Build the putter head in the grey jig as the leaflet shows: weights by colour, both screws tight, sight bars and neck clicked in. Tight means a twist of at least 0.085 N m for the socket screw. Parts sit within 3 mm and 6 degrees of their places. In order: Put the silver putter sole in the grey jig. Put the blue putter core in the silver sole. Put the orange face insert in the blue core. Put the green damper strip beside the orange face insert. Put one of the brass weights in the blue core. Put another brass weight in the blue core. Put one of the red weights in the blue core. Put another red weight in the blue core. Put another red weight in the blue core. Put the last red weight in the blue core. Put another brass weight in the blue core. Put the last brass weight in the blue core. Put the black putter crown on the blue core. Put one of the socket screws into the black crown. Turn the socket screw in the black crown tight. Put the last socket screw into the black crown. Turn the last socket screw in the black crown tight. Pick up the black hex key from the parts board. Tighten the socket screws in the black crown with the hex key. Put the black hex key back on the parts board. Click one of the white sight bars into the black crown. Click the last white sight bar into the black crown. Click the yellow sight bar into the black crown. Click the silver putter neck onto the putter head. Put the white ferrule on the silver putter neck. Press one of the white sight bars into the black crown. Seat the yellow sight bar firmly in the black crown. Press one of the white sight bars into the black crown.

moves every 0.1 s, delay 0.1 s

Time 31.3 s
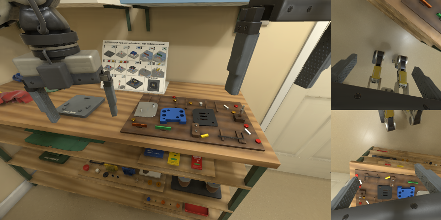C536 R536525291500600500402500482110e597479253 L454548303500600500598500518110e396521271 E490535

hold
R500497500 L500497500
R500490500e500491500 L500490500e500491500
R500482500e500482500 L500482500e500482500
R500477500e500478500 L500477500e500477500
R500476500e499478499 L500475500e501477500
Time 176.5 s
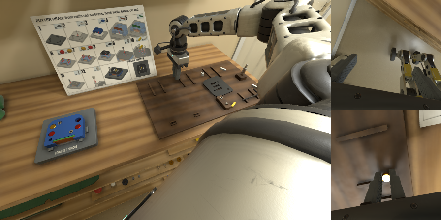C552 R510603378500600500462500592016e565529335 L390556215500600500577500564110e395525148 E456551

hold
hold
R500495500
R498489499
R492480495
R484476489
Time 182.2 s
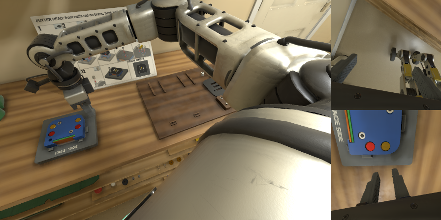C552 R435595319500600501443499582025e504526333 L390556215500600500577500564110e394525148 E456551

R552500518501483499500e551493514
R551500518500483499500
R551501519500483499500
R551501520501483499507
R551500519501483499500
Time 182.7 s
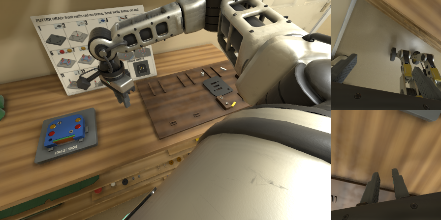C552 R466595330500600502418498557026e539524340 L390556215500600500577500564110e395525148 E456551

R551499518501483499512
R551500518500483499500
R551500518500483499511
R551500518501483499500
R550500518501483499512
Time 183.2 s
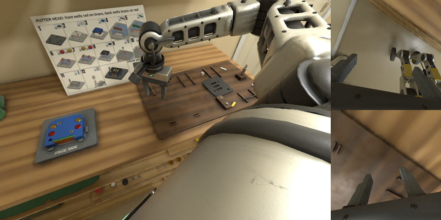C552 R491594339499600503405498531055e562526336 L390556215500600500577500564110e395525148 E456551

R550500519501483499500
R550500519501483499511
R551500519501483499500
R551500519501483499512
R551500519501483499500e527510469
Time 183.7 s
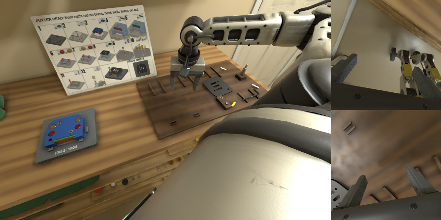C552 R518594349499600505400499499078e586530321 L390556215500600500577500564110e395525148 E456551

R550500519501483499511
R550500519501483499500
R550501518501483499509
R544503515501484499500e512506480
R536505511500486499500e508505486
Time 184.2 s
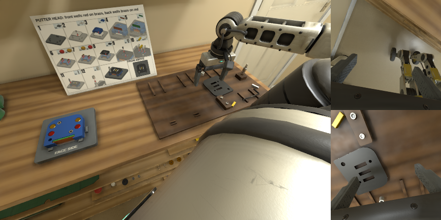C552 R549594360497600506406500465110e600535304 L390555215500600500577500564110e394525148 E456551

R521508507500490499500e504502493
R509509503501495500500
R502506501501498500500
hold
hold
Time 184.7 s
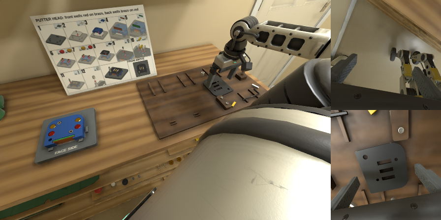C552 R557598363497600506412500453110e602536302 L390555215500600500577500564110e394525148 E456551

hold
hold
R501508503
R501515505
R500516504
R500513502
